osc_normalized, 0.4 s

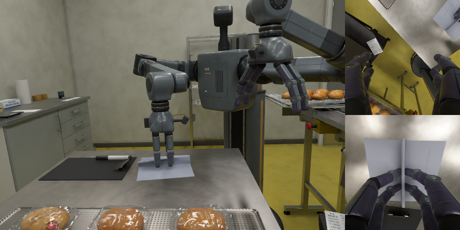R 617 189 869, 1 0 -100, 55 83 1, 0, tips 22 -7 177, 22 12 177, -22 8 178, -22 -11 177. L 444 473 1072, 0 0 -100, 0 -100 0, 151, tips 22 88 176, 22 -88 176, -22 -88 176, -22 88 176. Camera 1078 826 1192, -61 -76 -20, -77 63 -5

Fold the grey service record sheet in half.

[-0.001, -0.003, 0.023, 0.000, 0.000, 0.000, 1.00, 0.000, 0.110, -0.070, 0.000, -0.156, -0.095, 0.000, -0.151, -0.101, 0.000, 0.159, -0.095, 0.000, 0.000, 0.000, 0.000, 0.000, 0.000, -1.00, 0.000, 0.000, 0.000, 0.000, 0.000, 0.000, 0.000, 0.000, 0.000, 0.000, 0.000, 0.000]
